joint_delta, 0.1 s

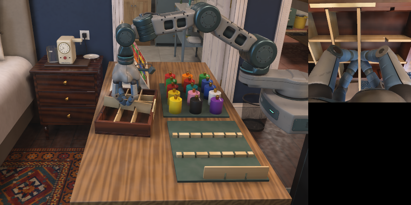R joints 11 -20 53 56 5 72 -32, 730 33 77, 0 -3 -100, 80 60 -2, 7, tips 0 -14 154, 12 0 154, 0 12 154, -13 0 154. Torso joints 596. Base. Camera 684 1111 585, -5 -90 -43, -100 4 2

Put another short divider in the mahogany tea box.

R499503510496497497501494t500508496i483501490m498484490r518501488 B500500500
